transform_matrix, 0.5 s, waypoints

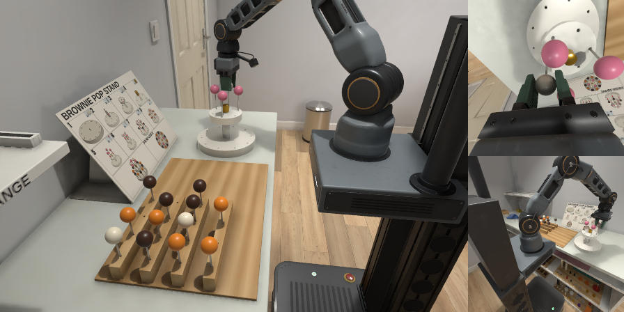R 469 -291 213, 1 -2 -100, 20 98 -1, 32. Base. Camera 295 760 539, 13 -85 -50, -99 -14 -1
matrix: -0.980 0.198 0.013 0.469 0.198 0.980 -0.015 -0.291 -0.016 -0.013 -1.000 0.213; gripper: 0.032
base: 0.000 0.000 0.000

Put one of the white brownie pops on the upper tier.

matrix: -0.980 0.198 0.006 0.470 0.198 0.980 -0.011 -0.292 -0.008 -0.010 -1.000 0.205; gripper: 0.046
